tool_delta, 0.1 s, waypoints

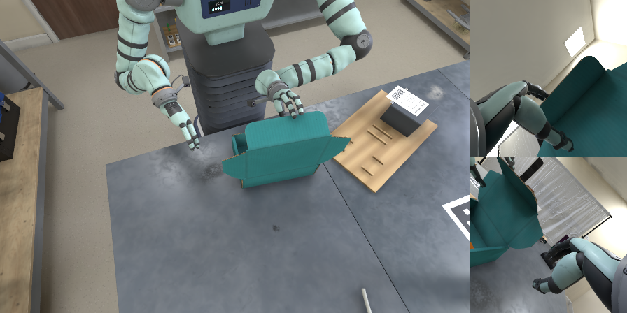R -126 551 344, 23 88 -41, 45 -47 -76, 40, tips 12 13 104, 18 66 105, 3 65 105. L 136 507 376, 25 20 -95, -5 98 19, 81, tips 12 10 103, 17 -79 106, 3 -89 105. Base. Camera 1483, -1 88 47, 100 2 0

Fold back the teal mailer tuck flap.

R500500500500500500501t499500500i500500500m500500500 L500500502499500500500t500499500i500501501m500499500 B500501500
